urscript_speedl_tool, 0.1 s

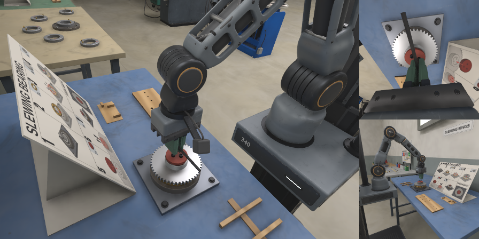R 17 364 349, 0 100 0, -81 0 -59, 5. Base. Camera 482, 5 63 77, 100 -8 0

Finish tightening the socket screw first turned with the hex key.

speedl(in_tool([0.000, 0.000, 0.000, 0.00, 0.00, -0.04]), a=5)
rq_move(254)
set_base([0.000, 0.000, 0.00])
